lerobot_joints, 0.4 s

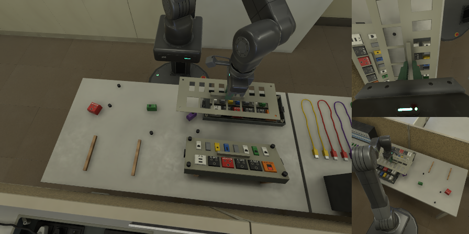R joints -34 33 83 0 64 124, 507 219 923, 0 0 -100, -100 0 0, 11. Torso joints 380. Base. Camera 843 76 1430, -41 -6 -91, -10 99 -2
{"j1.pos": -33.6, "j2.pos": 32.7, "j3.pos": 83.2, "j4.pos": -0.1, "j5.pos": 64.1, "j6.pos": 123.9, "grip.pos": 10, "t1.pos": 380.0, "forward.pos": 0.0, "left.pos": 0.0, "turn_left.pos": 0.0}

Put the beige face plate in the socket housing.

{"j1.pos": -43.9, "j2.pos": 38.0, "j3.pos": 84.8, "j4.pos": -0.2, "j5.pos": 57.3, "j6.pos": 134.2, "grip.pos": 0, "t1.pos": 380.0, "forward.pos": 0.0, "left.pos": -0.1, "turn_left.pos": 0.0}
